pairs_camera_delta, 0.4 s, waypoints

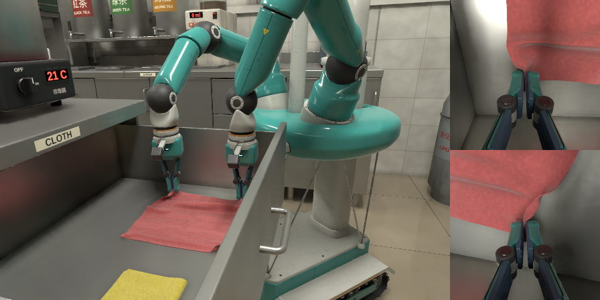R -139 95 820, 8 95 29, -100 6 5, 3. L 44 107 765, 3 95 33, -96 -7 28, 2. Camera 990, -3 -95 -32

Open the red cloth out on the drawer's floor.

R: position x=+4 y=+6 z=+14 rotation rx=+2.8 ry=+0.0 rz=-0.3 grip=+3 | L: position x=+3 y=+6 z=+15 rotation rx=-0.2 ry=+0.2 rz=+0.2 grip=-2
